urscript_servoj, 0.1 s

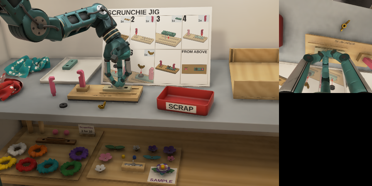R joints 22 23 67 -40 -86 -96, 459 -227 60, -1 0 -100, 26 96 0, 0, tips 0 -6 154, 9 5 153, -8 5 154. Torso joints 808. Camera -575 -635 541, 86 28 -43, 28 -96 -6
servoj([0.3805, 0.4061, 1.1743, -0.6950, -1.5082, -1.6683])
rq_move(255)
set_thumb([0.000, -0.006, 0.154])
set_index([0.009, 0.005, 0.153])
set_middle([-0.008, 0.005, 0.154])
set_torso([0.808])

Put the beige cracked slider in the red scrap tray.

servoj([0.3916, 0.3896, 1.2083, -0.6813, -1.4372, -1.7829])
set_thumb([0.000, 0.002, 0.149])
set_index([-0.001, -0.001, 0.147])
set_middle([0.003, -0.001, 0.147])
